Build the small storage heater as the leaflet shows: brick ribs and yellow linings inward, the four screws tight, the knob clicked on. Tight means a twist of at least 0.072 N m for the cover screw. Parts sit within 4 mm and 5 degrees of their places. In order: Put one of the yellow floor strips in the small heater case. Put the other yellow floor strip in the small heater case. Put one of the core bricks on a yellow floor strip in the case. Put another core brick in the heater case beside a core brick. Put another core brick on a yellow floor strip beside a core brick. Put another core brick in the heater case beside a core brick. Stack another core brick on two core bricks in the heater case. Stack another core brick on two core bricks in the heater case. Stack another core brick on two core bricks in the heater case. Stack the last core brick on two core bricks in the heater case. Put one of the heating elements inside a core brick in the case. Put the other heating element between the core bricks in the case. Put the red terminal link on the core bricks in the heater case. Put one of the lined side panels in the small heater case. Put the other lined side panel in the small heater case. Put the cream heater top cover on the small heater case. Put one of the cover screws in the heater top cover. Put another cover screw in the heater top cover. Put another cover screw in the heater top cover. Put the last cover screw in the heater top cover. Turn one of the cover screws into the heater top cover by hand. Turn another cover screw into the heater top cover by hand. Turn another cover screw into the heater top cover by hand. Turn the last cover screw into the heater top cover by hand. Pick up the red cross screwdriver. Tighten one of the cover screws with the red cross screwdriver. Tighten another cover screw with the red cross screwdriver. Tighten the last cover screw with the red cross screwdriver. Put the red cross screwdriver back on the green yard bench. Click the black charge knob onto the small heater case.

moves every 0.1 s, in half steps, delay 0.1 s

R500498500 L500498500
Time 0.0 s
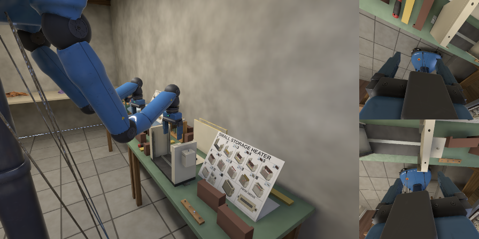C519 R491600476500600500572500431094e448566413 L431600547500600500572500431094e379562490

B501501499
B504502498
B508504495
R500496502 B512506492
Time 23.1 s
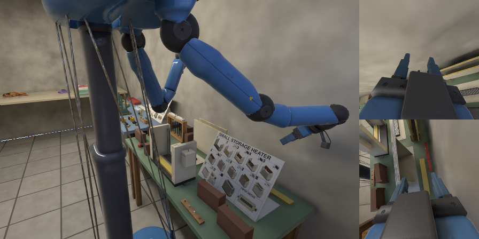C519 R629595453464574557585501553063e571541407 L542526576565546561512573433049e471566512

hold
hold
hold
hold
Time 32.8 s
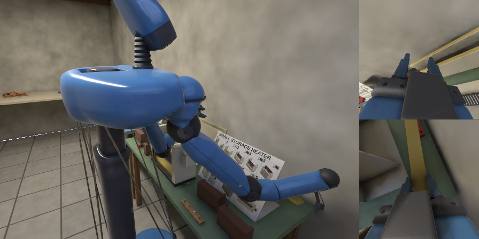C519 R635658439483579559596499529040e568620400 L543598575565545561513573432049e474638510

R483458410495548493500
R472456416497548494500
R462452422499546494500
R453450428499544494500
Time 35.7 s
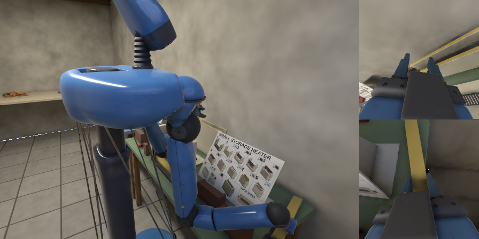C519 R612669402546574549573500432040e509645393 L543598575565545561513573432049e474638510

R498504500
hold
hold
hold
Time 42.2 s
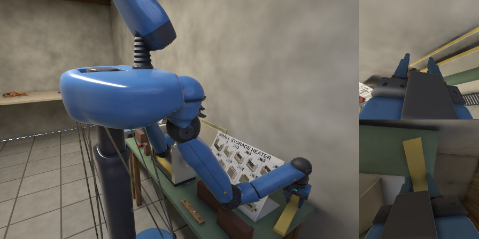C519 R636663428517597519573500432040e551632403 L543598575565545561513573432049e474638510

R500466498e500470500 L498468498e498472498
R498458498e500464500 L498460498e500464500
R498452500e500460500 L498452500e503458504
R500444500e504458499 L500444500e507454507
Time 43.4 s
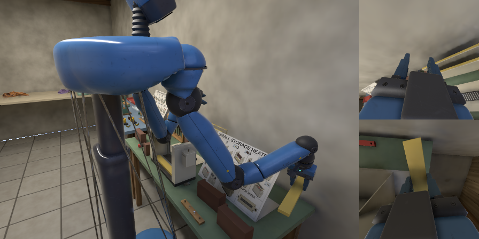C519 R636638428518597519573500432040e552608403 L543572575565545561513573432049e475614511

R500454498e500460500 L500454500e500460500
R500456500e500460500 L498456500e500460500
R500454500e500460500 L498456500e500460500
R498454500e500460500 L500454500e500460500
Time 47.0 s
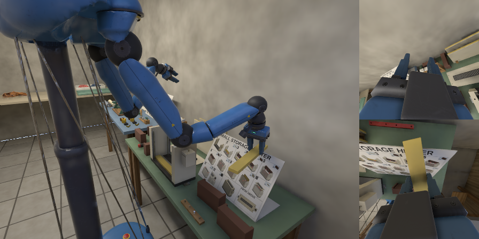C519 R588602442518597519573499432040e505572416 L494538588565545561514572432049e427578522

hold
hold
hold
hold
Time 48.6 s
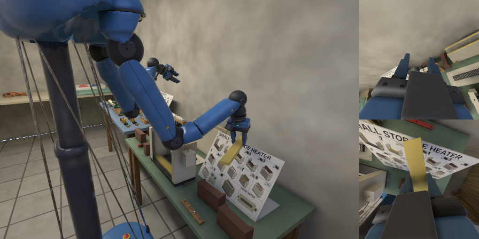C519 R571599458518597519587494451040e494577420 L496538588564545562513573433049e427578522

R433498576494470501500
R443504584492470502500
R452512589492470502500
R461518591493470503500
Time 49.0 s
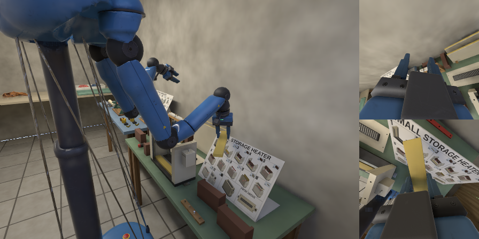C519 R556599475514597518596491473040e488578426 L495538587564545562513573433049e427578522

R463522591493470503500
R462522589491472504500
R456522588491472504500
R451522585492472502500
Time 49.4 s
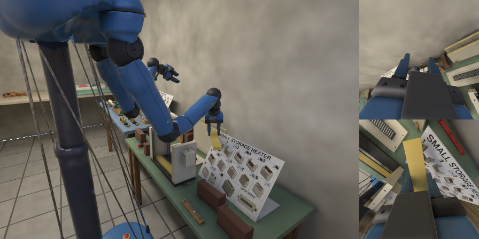C519 R547605495508599513600493495040e489575436 L496538588564545562513573433049e427578522

R444520580492472502500
R439518577490472502500
R435518574490474502500
R430518571492474502500
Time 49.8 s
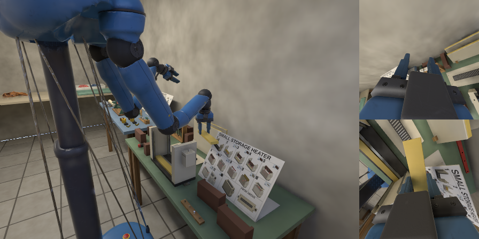C519 R535611514504600507598495518040e487571447 L496538588564545562513573433049e427578522

R427518567492472500500
R424516561490472500500
R419514554490472500500
R422512548492474500500
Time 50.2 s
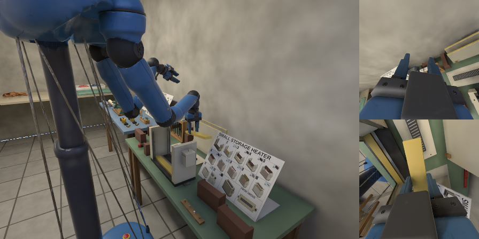C519 R519617529502600500592498538040e483566457 L496538588564545562513573433049e427578522

R437508534494480501500
R459502520496486501500
R481498510
hold
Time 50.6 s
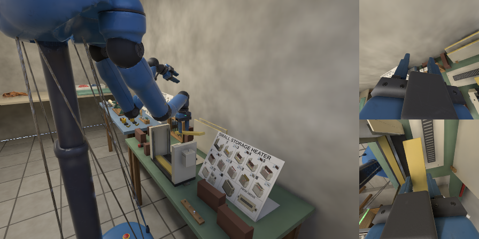C519 R505619537503600495585500553040e478562464 L495538588564545562513573433049e427578522

hold
R500494498
hold
hold
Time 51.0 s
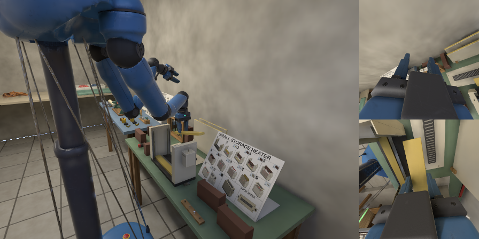C519 R505620537503600495585500553040e478562464 L496538587564545562513573433049e427578522

hold
hold
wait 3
R498496500
hold
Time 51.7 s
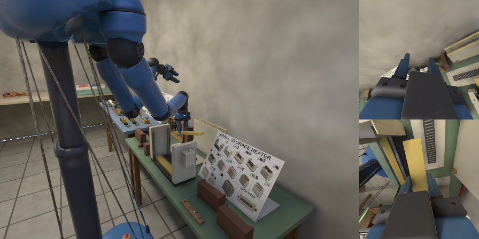C519 R505620537503600495585500553040e478562464 L496538588564545562513573433049e427578522

hold
hold
R484494491
R465494478
R447496466
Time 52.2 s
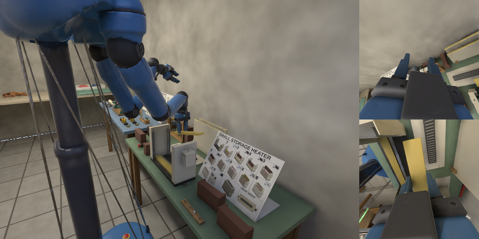C519 R503620537503600495585500553040e477563464 L496538588564545562513573433049e427578522

R433496460
R428498463500500500500
R431506471
R451530491500500500500
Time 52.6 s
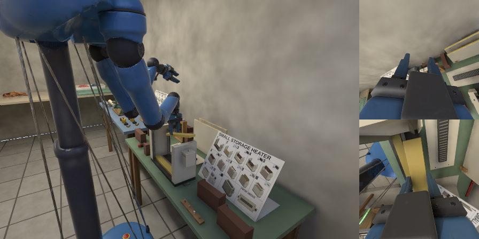C519 R490620529503600496585499553040e470571454 L496538587564545562513573433049e427578522

R476554511
R492572514
R499582506
R500586500
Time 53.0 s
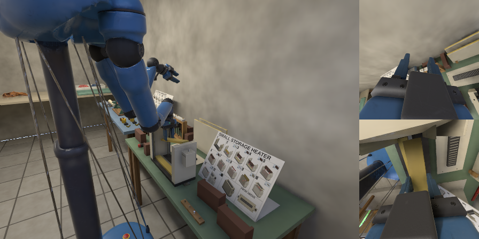C519 R483632529503600495585500553040e467572453 L495538588564545562513573433049e427578522

R500586500
R500580500507500503500
R502572502511500506500
R505554503521500512500
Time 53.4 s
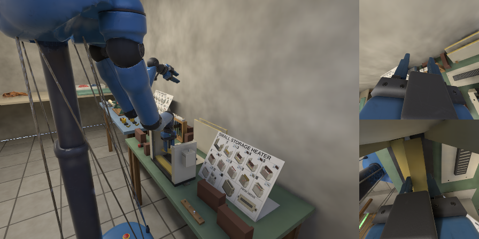C519 R483652529502600497585500553040e467570456 L496538587564545562513573433049e427578522

R505534505528500517500
R505522503530500517500
R507516503527500515500
R511514504516500509500
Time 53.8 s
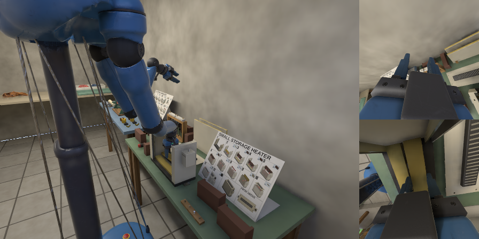C519 R483662531491598515585499553040e470574450 L496538588564545562513573433049e427578522

R513512506505500503500
R513512504
R506514501
R502510498
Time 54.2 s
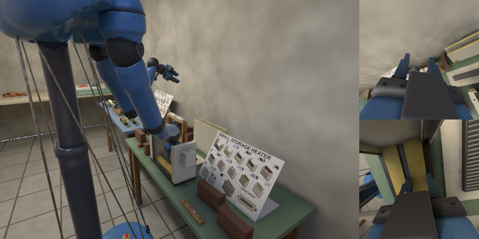C519 R485666532487597522585499553040e472573450 L495538588564545562513573433049e427578522

R502502498
hold
hold
hold
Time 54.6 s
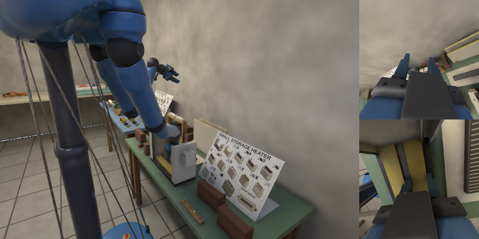C519 R485668532487597522585499553040e472572452 L495538588564545562513573433049e427578522

R502496498500500500514
R502496498500500500509
hold
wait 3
R500488498
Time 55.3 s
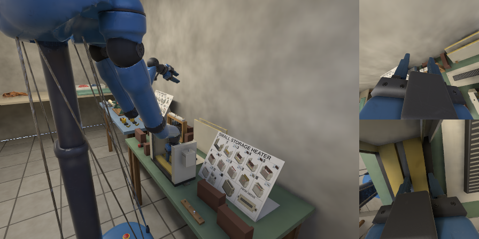C519 R485668532487597522585499553049e472572451 L496538588564545562513573433049e427578522

R500474498
R500464500
R500462502
R498472500
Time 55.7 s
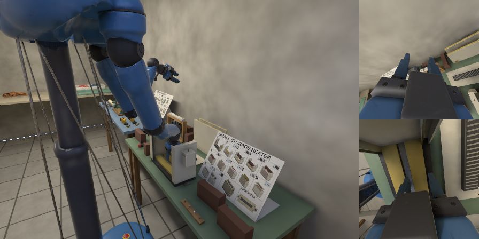C519 R485665531487597522585499553049e471574448 L496538588564545562513573433049e427578522

R498484500
hold
hold
R500494500 L500494500
R500484500e500490500 L500484500e500490500
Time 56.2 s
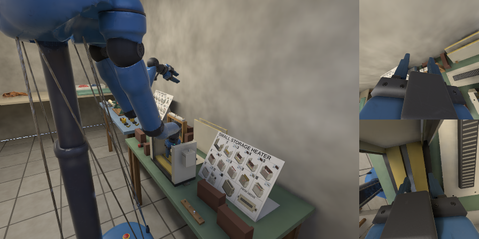C519 R485661531487597522585499553049e471575447 L496538588564545562513573433049e427578522

R500470498e500474500 L500470498e500474500
R500460500e500462500 L500460498e498464498
R500464498e500464502 L500462498e498466498
R500476500e500478500 L500474500e500478498
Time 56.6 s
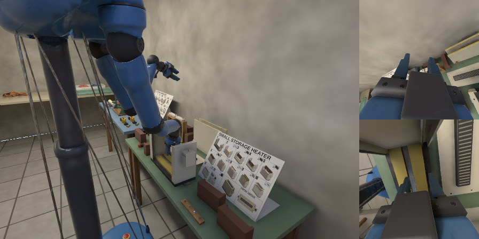C519 R485656532487597522585499553049e471570447 L496533588564545562513573433049e427574522

hold
hold
L500496500
hold
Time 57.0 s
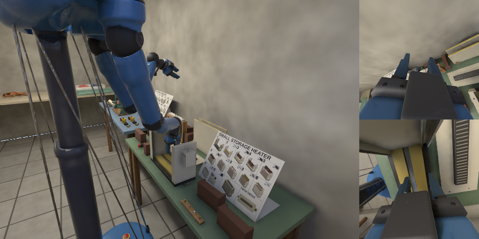C519 R485653532487597522585499553049e471567447 L496531588564545562513573433049e427571522

R500494498
R506492497500504500500
R518486497498514502500
R540478494495528505500
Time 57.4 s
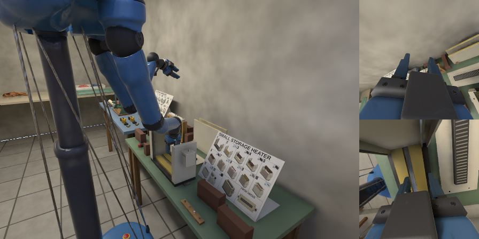C519 R486653531487597522585499552049e471568447 L496530587564545562513573433049e427571522

R564470492493544505500
R577462487491554506500
R584458482489558508500
R585456475489562508500
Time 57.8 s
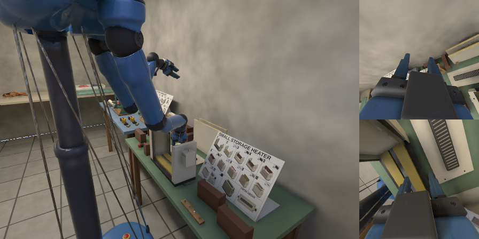C519 R498647529490597521597505523049e475567446 L496531588564545562513573433049e427571522

R584456472491562506500
R581458468491562506500
R579458464491562506500
R578456461491562506500
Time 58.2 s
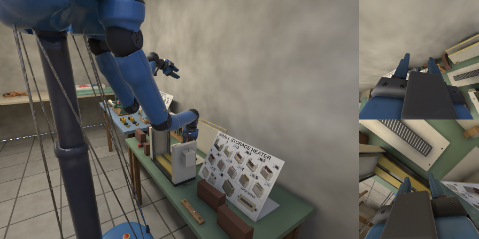C519 R515640524493598519598510481049e481566444 L496530587564545562513573433049e427571522

R577456457491562506500
R574458453493562505500
R572458450493562505500
R567458444493562505500
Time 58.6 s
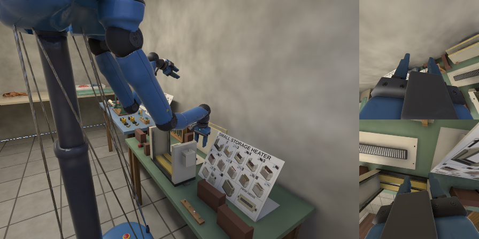C519 R534630513497599515573512433049e487566442 L496531588564545562513573433049e427571522

R562460441493562503500
R555470434493562503505
R546480430493562505500
R536494422493562503500
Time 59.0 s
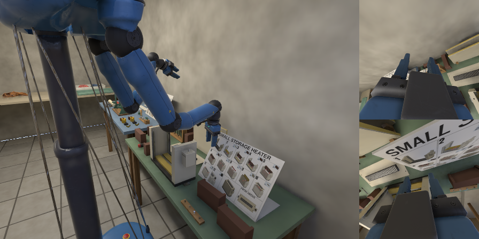C519 R548623500499599511533510406049e491566438 L496530587564545562513573433049e427571522

R525510416494562503500
R512526412494558503503
R499540411494554503500
R485548413494550501504
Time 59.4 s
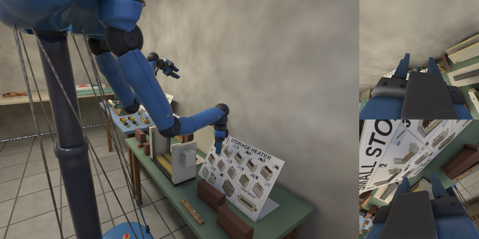C519 R554625482500600506486506401057e490569430 L496531587564545562513573433049e427571522

R476550417496548501500
R468550419496546501504
R462550418496544501500
R458546420496544501504
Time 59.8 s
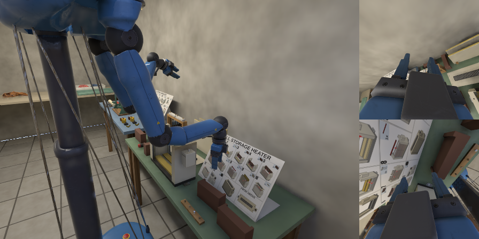C519 R549637463500600503450503413065e480574420 L496530587564545562513573433049e427571522

R457542425496544501500
R461532436496538501500
R471520455496526501500
R483510477498514500500
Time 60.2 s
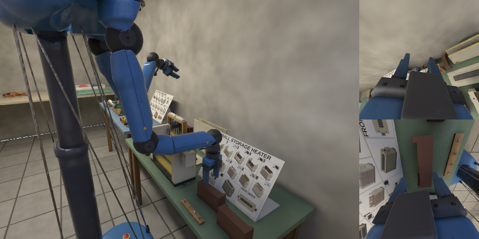C519 R539647446500600501425500434069e468577411 L496530587564545562513573433049e427571522

hold
R500496500500500500504
R500494500
hold
